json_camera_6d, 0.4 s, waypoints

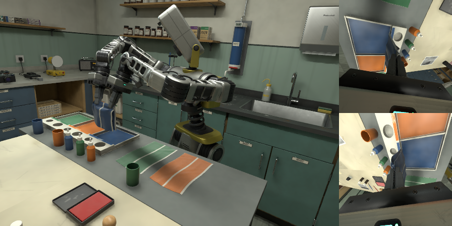R -327 -51 973, -11 99 -7, 50 12 86, 2. L -251 -32 926, -40 91 11, -50 -11 -86, 2. Base. Camera 466, 7 -95 -31
{"right": {"position": [-0.327, -0.051, 0.973], "rotation": [-0.858, -0.059, 0.510, 0.501, 0.117, 0.857], "gripper": 0.002}, "left": {"position": [-0.251, -0.032, 0.926], "rotation": [0.771, 0.395, -0.499, -0.498, -0.113, -0.860], "gripper": 0.002}, "base": [0.000, 0.000, 0.000]}

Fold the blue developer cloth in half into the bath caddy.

{"right": {"position": [-0.326, -0.050, 0.971], "rotation": [-0.857, -0.064, 0.511, 0.503, 0.116, 0.857], "gripper": 0.000}, "left": {"position": [-0.249, -0.031, 0.924], "rotation": [0.771, 0.394, -0.500, -0.499, -0.112, -0.859], "gripper": 0.000}, "base": [0.000, 0.000, -0.007]}
